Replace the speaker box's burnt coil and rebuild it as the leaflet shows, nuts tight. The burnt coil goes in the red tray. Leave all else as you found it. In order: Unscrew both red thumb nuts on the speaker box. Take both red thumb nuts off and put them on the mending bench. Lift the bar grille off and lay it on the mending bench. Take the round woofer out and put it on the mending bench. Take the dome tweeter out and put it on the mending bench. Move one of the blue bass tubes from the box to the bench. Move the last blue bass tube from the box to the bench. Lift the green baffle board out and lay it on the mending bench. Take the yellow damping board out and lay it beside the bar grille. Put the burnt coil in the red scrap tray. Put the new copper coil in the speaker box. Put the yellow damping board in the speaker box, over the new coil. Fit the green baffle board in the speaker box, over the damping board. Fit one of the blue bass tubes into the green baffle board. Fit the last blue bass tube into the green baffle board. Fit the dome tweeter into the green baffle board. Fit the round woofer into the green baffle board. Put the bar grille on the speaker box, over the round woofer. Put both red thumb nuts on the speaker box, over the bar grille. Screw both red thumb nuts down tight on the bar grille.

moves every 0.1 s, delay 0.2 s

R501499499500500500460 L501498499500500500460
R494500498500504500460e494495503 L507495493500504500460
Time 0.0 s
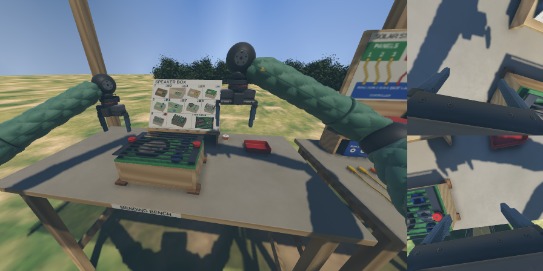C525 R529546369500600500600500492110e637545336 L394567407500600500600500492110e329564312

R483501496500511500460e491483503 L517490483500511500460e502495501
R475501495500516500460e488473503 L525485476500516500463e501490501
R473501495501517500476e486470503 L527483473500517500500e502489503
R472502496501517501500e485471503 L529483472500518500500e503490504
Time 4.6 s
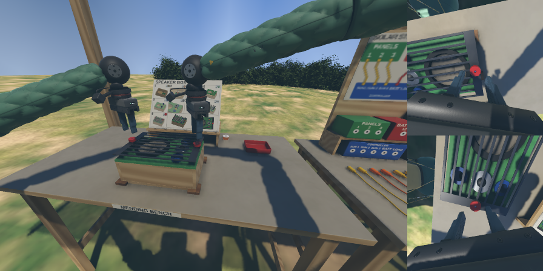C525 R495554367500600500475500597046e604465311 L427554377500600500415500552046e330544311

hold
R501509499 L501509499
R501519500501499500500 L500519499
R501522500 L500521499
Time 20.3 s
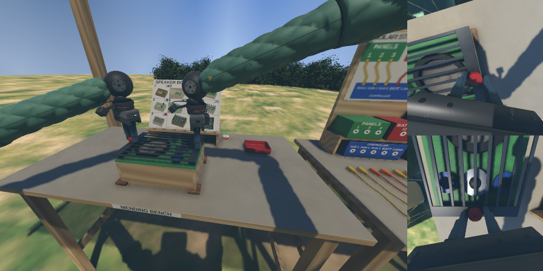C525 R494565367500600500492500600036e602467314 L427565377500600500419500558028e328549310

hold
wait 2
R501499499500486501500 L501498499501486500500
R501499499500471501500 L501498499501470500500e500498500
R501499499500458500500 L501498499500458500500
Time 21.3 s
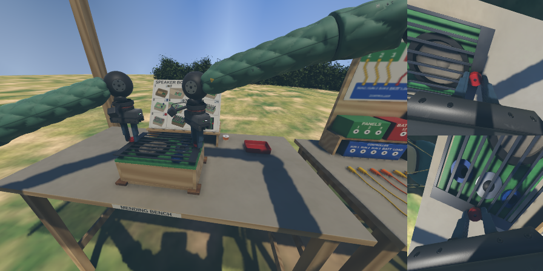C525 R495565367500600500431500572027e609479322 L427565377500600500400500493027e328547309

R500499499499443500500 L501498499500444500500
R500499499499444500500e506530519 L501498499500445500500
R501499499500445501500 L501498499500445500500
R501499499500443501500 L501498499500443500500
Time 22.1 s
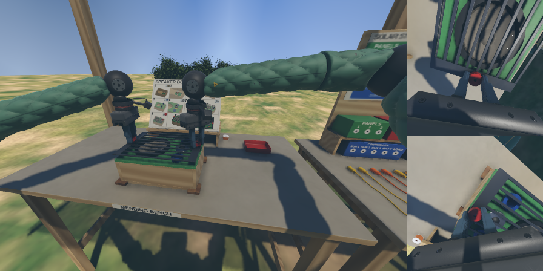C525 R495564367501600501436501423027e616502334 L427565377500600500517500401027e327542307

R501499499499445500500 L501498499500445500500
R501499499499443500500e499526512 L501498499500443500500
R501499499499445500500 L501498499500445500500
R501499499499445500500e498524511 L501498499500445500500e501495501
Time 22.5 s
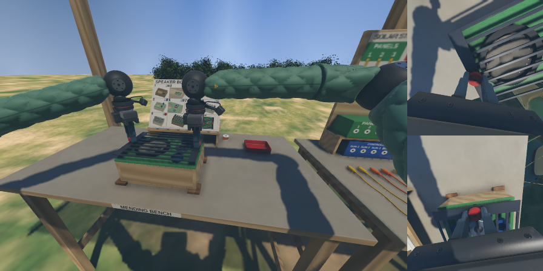C525 R495564367501600501513501401027e617511338 L427564377500600500584500446027e327540307

R501499499499444500500 L501498499500444500500
R500499499499445500500 L501498499500445500500
R501499499500444500500e496522509 L501498499500444500500e502496501
R501499499500444500500 L501498499500444500500
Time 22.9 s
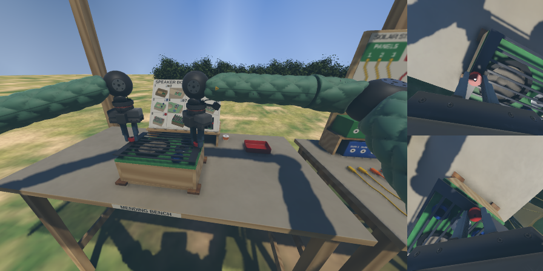C525 R494565367500600501582500443027e618521342 L427565377500600500597500525027e327539306

R501499499500444500500 L501498499500444500500
R501499499500444500500e495520508 L501498499500444500500e503496502
R501499499500447499500 L501498499500446500500
R501499499500454500500 L501498499500453500500
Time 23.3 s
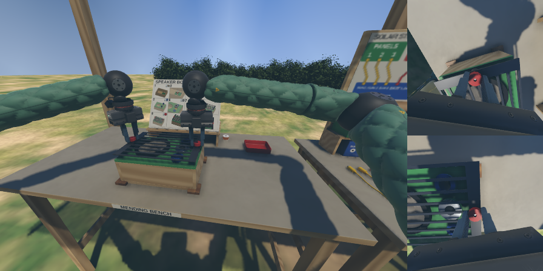C525 R494564367500600500597500522027e617528344 L427564377500600500546500589027e327536305

R501499499500463500515 L501498499500464500515
R501499499500480500509 L501498499500481500509e502497502
R501499499500493500500 L501498499500493500500
hold
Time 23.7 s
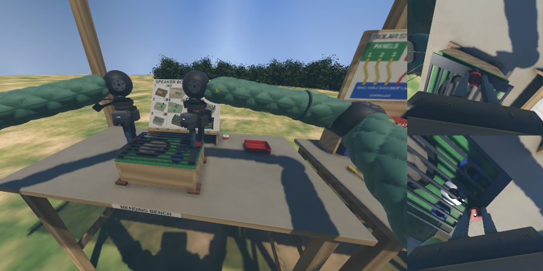C525 R495564367500600500566500575027e616533346 L427564377500600500486500599037e327535305

hold
hold
hold
hold
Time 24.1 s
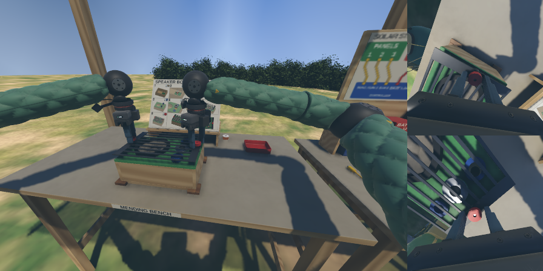C525 R494564367500600500565500576042e616533346 L427564377500600500484500599036e327534304

hold
hold
R501498499500513500500e498496500 L501498499500513500500
R501498499500529500500 L501498499500529500500
R500498498501543500500 L501498498500543500500
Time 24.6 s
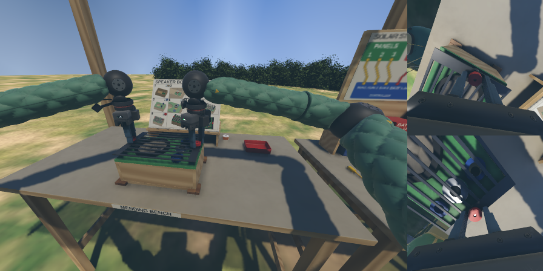C525 R494565367500600500570500571036e616532345 L427564377500600500491500600036e327534304

R500499498500551500500e499487497 L501499498500551501500
R501499499500554500500 L501499499500554501500e502504505
R502498499500554501500 L501498499500554500500
R502498499500555501500 L501498499500555500500
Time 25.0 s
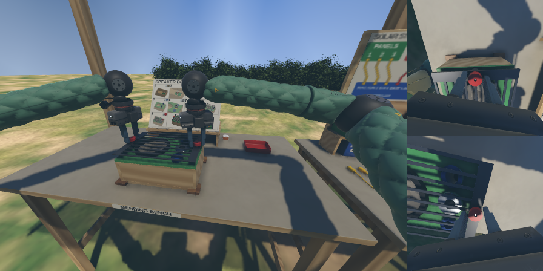C525 R494565366500600500600500507036e617525343 L427564377500600500559500581036e327536305

R501498499500555500500e498485496 L501499499500555500500e502506505
R500499499500555500500 L501499499500555500500
R500498499501557500500e497482495 L500498499500557500500
R501498499500555500500 L501498499500555500500
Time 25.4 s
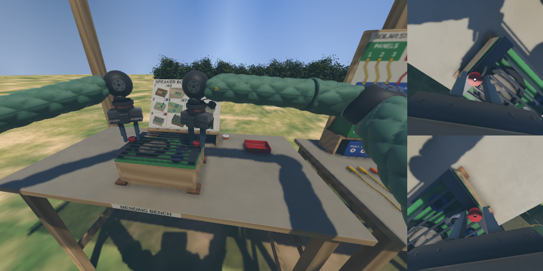C525 R494565367500600500573500431036e617518340 L427564377500600500599500511036e327539306

R501498499500556500500e497483494 L501498499500556501500e501505506
R501499499500555500500 L501498499500555501500
R501498498501556500500e496480493 L501498499500556500500
R501499499501555501500 L501499499500555500500
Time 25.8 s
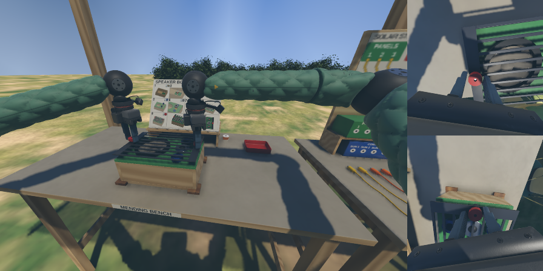C525 R494564367501600500498500400036e617509337 L427564377500600500575500434036e327541307

R501498499501555501500 L501498498500555500500e502504504
R501498499500555500500e493480493 L501499498500555500500
R501498498500555500500 L501498499501555500500
R501498499500556500500e491479492 L501499499500556500500
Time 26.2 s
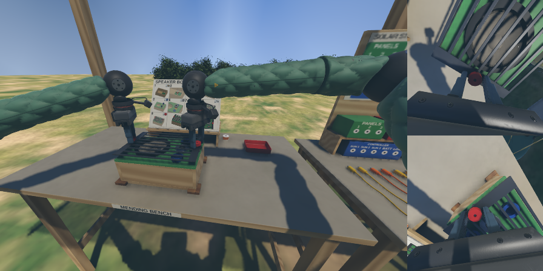C525 R494565367500600500425500434036e616499333 L427564377500600500502500400036e327542307

R501499499500556500500 L501498499500556501500
R501498499500556500500e489477490 L501498499500556501500e502505505
R501498499500555500500 L501498499500555500500
R501498499501555500500 L501498499500555500500
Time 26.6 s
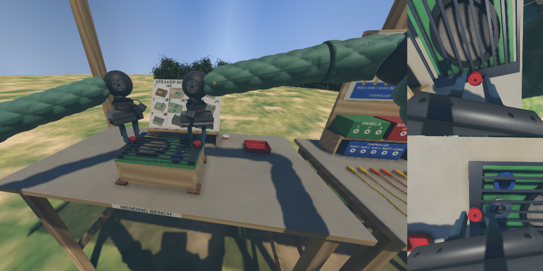C525 R494565367500600500401500512036e613488327 L427564377500600500427500432036e328545308

R501499499501555500500e485476488 L501499499500555500500e502506504
R501499499500555500500 L501498499500556500500
R500498498500553500500 L501498498500553500500
R501498499500547500500 L501499499500547500500e501505503
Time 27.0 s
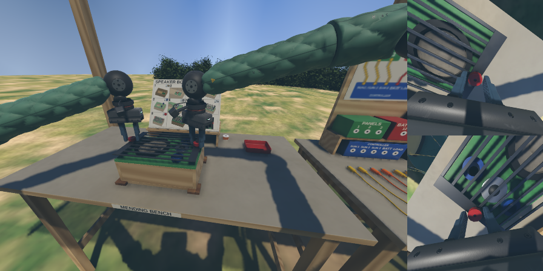C525 R494565367500600500441500581036e608476320 L427564377500600500400500507036e328547309

R501498499500536500500 L501499499500536500500
R501498499500520500500 L501497499501520500500
L502498499500507500500
R501499499501501501500 L501498499500501500500
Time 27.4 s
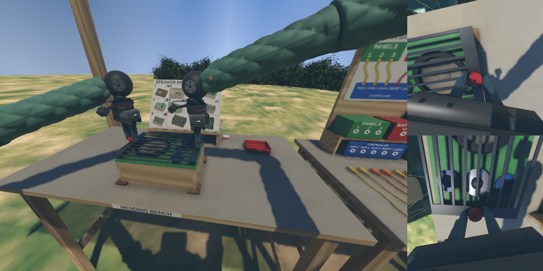C525 R495565367501600500491500600036e603468315 L427565377500600500418500557036e328548310

R501499499501500501485 L501499499500500500485
R501498498500500500500
L501498499
hold
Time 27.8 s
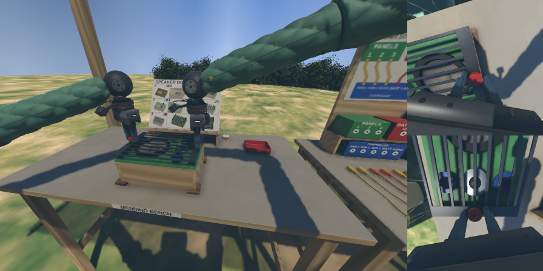C525 R494565367500600500492500600027e603468315 L427565377500600500419500558028e328548310

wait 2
R501498499500486500500 L501498499500486500500
R501498499500470500500 L501498499500470500500
R501498499500458500500e508525519 L501498499500458501500e501497501
R501498499500450500500 L501498499500450500500
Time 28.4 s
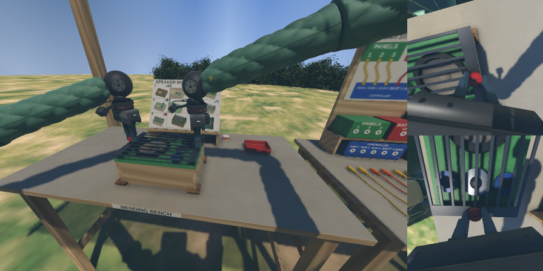C525 R495565367500600500477500597027e606472317 L427565377500600500411500546027e328548310

R500498499500444500500 L501498499501445500500
R500498499500444500500 L501498499500444500500e500497500
R500498499500444500500 L501498499500444500500
R500498499500445500500e505530519 L501498499500444500500e501495501
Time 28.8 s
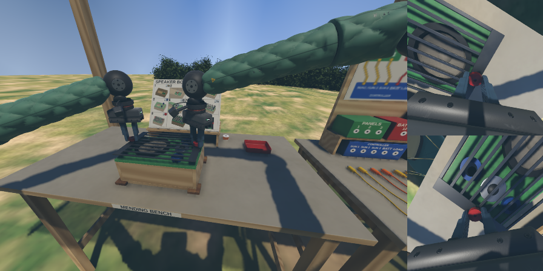C525 R495564367500600501417500555027e611483324 L427564377500600500404500473027e328546309

R501498499500445500500 L501498499500445500500
R501498499500444500500e503529517 L501498499500444500500
R501498499500445500500 L501498499500445500500
R501498499500445500500 L501498499500445500500e501497501
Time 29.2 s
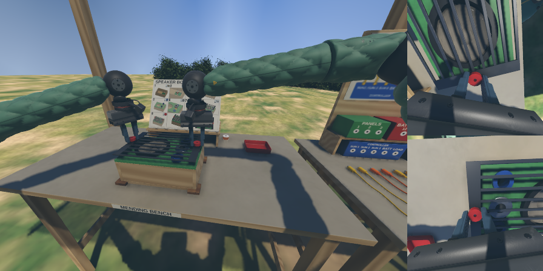C525 R495564367500600500403500476027e615495331 L427565377500600500456500410027e328544308

R501498499500445500500e500526514 L501498499500445500500
R501498499500444500500 L501498499500444500500
R501498499500444500500 L501498499500444500500e502497502
R501498499500444500500 L501498499500444500500
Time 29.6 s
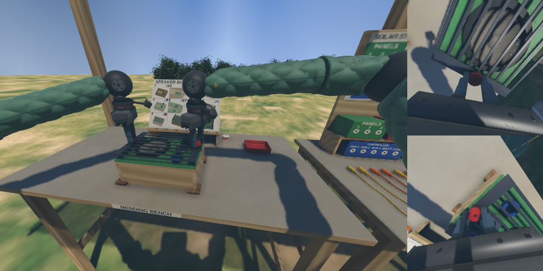C525 R494565367500600500452500412027e617505335 L427565377500600500536500407027e327542307

R501498499500445500500e497523511 L501498499500445500500e501495501
R501498499500445500500 L501498499500445500500
R501498499500444500500 L501498499500443500500
R501498499500444500500e496522510 L501498499500444500500e501496501
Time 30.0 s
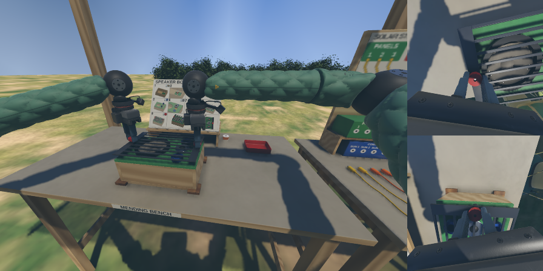C525 R495564367500600500533500406027e618515339 L427564377500600500593500464027e327539306

R501498499500444500500 L501498499501444500500
R501498499500444499500 L501498499501444500500
R501498499500444500500e495520508 L501498499500444500500e501496501
R501498499500444500500 L501498499500444500500
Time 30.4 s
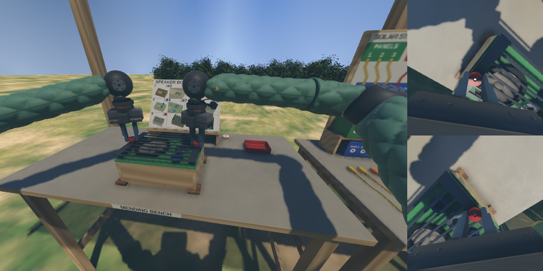C525 R495565367500600500592500461027e618524342 L427565377500600500590500545027e327538306

R501498499500445500500 L501498499501445500500
R501498499500447500500e495518507 L501498499501447500500e502496501
R501498499501454500500 L501498499501454500500
R501498499500464500515 L501498499501464500515
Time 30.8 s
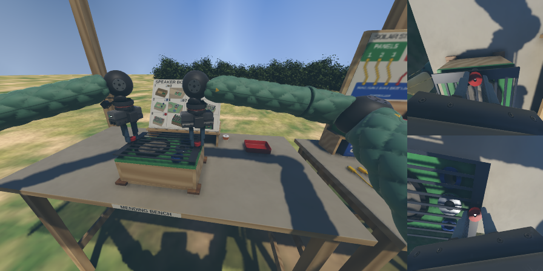C525 R495564366500600500591500542027e617530345 L427564377500600500527500596027e327535305

R501498499500480500509 L501498499500480500509
hold
hold
hold
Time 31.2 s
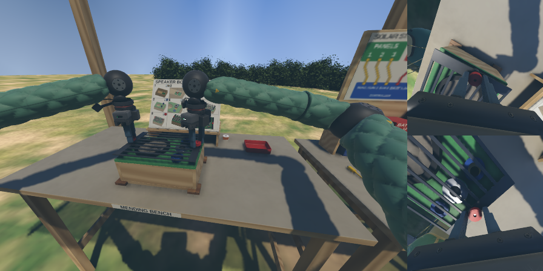C525 R495564367500600500564500577042e616533346 L427564377500600500483500599036e327535305

hold
hold
hold
R501499499500513500500 L501498499500513500500
R501499499500527500500e498493499 L501498499500527500500e502502504
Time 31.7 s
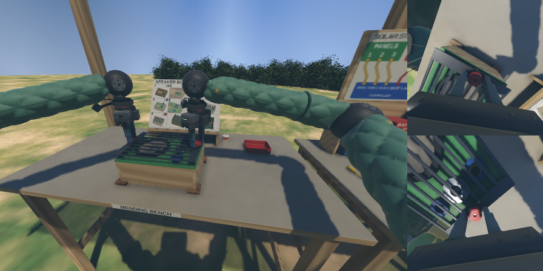C525 R494564367500600500564500576036e616533346 L427564377500600500484500599036e327535305

R500498498500539500500 L501498498500539500500
R500498498501547500500 L501498498500547500500
R501499499500551500500e500488497 L501499499500551500500e502505505
R502499499500552500500 L501498499500552500500
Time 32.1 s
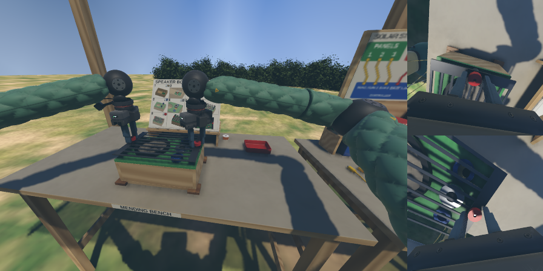C525 R494564366500600500591500541036e617528344 L427564377500600500528500596036e327536305

R501498499500552501500 L501498499500552500500
R501498499500551501500e499487496 L501499499500551500500e502506505
R501498499500551500500 L501498499500551500500
R501498499500551500500 L501497498501551500500
